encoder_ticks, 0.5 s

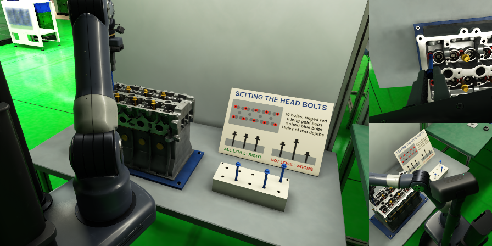R joints -45 39 51 0 90 21, 443 385 375, 0 0 -100, 41 -91 0, 12. Torso joints 472. Base. Camera -267 -494 718, 71 51 -48, 58 -81 1
1534,2489,2631,2047,3068,2283,12,472,0,0,2048

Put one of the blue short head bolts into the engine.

1535,2498,2682,2047,3008,2283,0,472,0,0,2048
